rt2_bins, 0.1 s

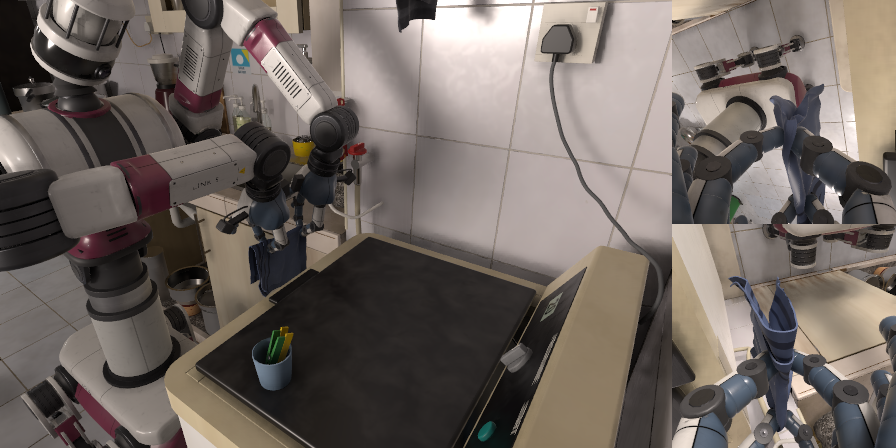R 431 139 48, -31 24 -92, -95 1 33, 0, tips 0 -11 146, 23 78 145, 0 6 149, -23 78 145. L 440 233 46, -36 -7 -93, 88 -35 -31, 0, tips 0 11 144, 23 -80 144, 0 -5 146, -23 -78 145. Camera 988 -352 459, -55 70 -46, 80 60 -3

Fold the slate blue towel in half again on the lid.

0 128 128 128 128 128 128 254 128 128 128 128 128 128 128 128 128 128 128 128 128 128 128 128 128 128 255 128 128 128 128 128 128 128 128 128 128 128 128
